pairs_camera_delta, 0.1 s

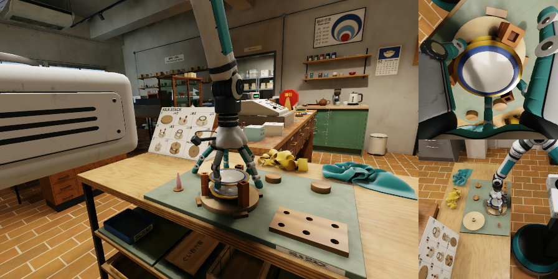R 60 106 575, 4 97 22, 54 -21 81, 114, tips 0 -67 146, 103 -33 137, 38 52 146, -37 51 147, -101 -33 138. Base. Camera 325, -4 -97 -22

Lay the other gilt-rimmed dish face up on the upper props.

position x=+0 y=+3 z=+1 rotation rx=+0.0 ry=+0.0 rz=+0.1 grip=-15 thumb thumb_x=+0 thumb_y=+11 thumb_z=+1 index index_x=+0 index_y=+0 index_z=+0 middle middle_x=-4 middle_y=-7 middle_z=+0 ring ring_x=+5 ring_y=-7 ring_z=+0 little little_x=+0 little_y=+0 little_z=+0 | base forward=+0 left=+0 turn_left=+0.0
